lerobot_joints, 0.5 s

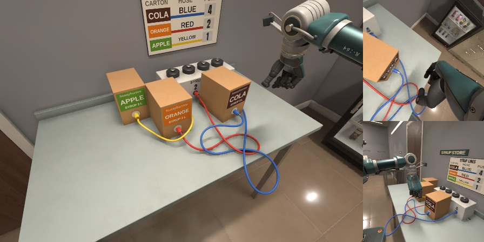R joints 119 64 -109 82 -96 94 -90, 560 -411 1093, -1 35 -94, 29 -90 -34, 18, tips 17 24 106, 17 69 108, 6 43 74, -10 40 66, -22 39 59. Torso joints 680. Base. Head -11 43. Camera 134 -22 1407, 72 -14 -68, -20 -98 0
{"j1.pos": 119.3, "j2.pos": 63.7, "j3.pos": -108.9, "j4.pos": 82.4, "j5.pos": -95.9, "j6.pos": 94.3, "j7.pos": -89.6, "grip.pos": 18, "thumb_x.pos": 17.2, "thumb_y.pos": 23.8, "thumb_z.pos": 106.3, "index_x.pos": 17.2, "index_y.pos": 69.3, "index_z.pos": 107.9, "middle_x.pos": 6.5, "middle_y.pos": 43.5, "middle_z.pos": 74.1, "ring_x.pos": -9.8, "ring_y.pos": 40.1, "ring_z.pos": 65.8, "little_x.pos": -21.5, "little_y.pos": 39.4, "little_z.pos": 59.3, "t1.pos": 680.2, "forward.pos": 0.0, "left.pos": 0.0, "turn_left.pos": 0.0, "pan.pos": -11.4, "tilt.pos": 42.9}

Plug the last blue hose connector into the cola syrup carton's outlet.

{"j1.pos": 120.3, "j2.pos": 64.0, "j3.pos": -108.4, "j4.pos": 82.7, "j5.pos": -95.7, "j6.pos": 96.0, "j7.pos": -90.0, "grip.pos": 19, "thumb_x.pos": 17.1, "thumb_y.pos": 23.8, "thumb_z.pos": 106.3, "index_x.pos": 17.0, "index_y.pos": 69.5, "index_z.pos": 107.1, "middle_x.pos": 5.7, "middle_y.pos": 43.6, "middle_z.pos": 73.7, "ring_x.pos": -9.8, "ring_y.pos": 40.0, "ring_z.pos": 66.2, "little_x.pos": -21.5, "little_y.pos": 38.9, "little_z.pos": 59.6, "t1.pos": 680.2, "forward.pos": 0.0, "left.pos": 0.1, "turn_left.pos": 0.0, "pan.pos": -11.3, "tilt.pos": 43.0}
